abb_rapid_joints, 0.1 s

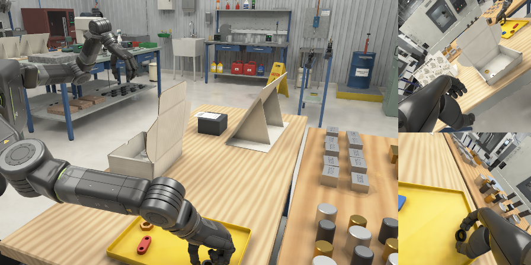R joints 67 59 -46 30 91 -61 -46, 540 -653 20, 0 0 -100, 100 10 0, 32, tips 15 23 125, 23 69 126, 7 71 125, -10 40 66, -21 39 59. L joints 80 45 -37 109 84 -99 15, 451 184 282, 0 0 -100, -75 66 0, 50, tips 14 -14 124, 21 -79 125, 4 -79 125, -12 -80 121, -27 -82 109. Torso joints 282. Base. Camera 347 -1157 538, 29 89 -36, 95 -31 1
T_ROB_R: MoveAbsJ [66.7,58.5,-46.4,29.9,91.0,-60.9,-46.1], vmax, fine, tool0;
T_ROB_R: g_MoveTo 31.8;
T_ROB_R: Set_thumb [15.4,23.0,124.8];
T_ROB_R: Set_index [23.3,68.8,126.0];
T_ROB_R: Set_middle [6.7,70.7,125.4];
T_ROB_R: Set_ring [-9.8,39.9,65.8];
T_ROB_R: Set_little [-20.9,39.4,59.4];
T_ROB_L: MoveAbsJ [80.3,44.9,-37.0,108.7,83.6,-98.9,14.6], vmax, fine, tool0;
T_ROB_L: g_MoveTo 50.0;
T_ROB_L: Set_thumb [14.4,-14.0,124.4];
T_ROB_L: Set_index [21.1,-79.1,125.1];
T_ROB_L: Set_middle [4.1,-78.9,125.0];
T_ROB_L: Set_ring [-12.3,-79.9,121.1];
T_ROB_L: Set_little [-27.3,-81.8,109.1];
Set_torso [281.8];
Set_base [0.0,0.0,0.0];

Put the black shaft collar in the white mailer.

T_ROB_R: MoveAbsJ [66.7,58.5,-46.4,30.0,91.0,-60.9,-46.1], vmax, fine, tool0;
T_ROB_R: g_MoveTo 11.4;
T_ROB_R: Set_thumb [15.4,28.0,124.8];
T_ROB_R: Set_index [23.3,61.8,126.0];
T_ROB_R: Set_middle [6.7,65.7,125.4];
T_ROB_R: Set_ring [-9.9,39.8,65.7];
T_ROB_R: Set_little [-21.4,39.4,58.8];
T_ROB_L: g_MoveTo 50.2;
T_ROB_L: Set_thumb [14.5,-13.8,124.4];
T_ROB_L: Set_index [21.1,-79.3,125.1];
T_ROB_L: Set_middle [4.1,-79.0,124.9];
T_ROB_L: Set_ring [-12.3,-80.1,121.1];
T_ROB_L: Set_little [-27.3,-82.0,109.1];
Set_base [0.0,0.2,0.0];
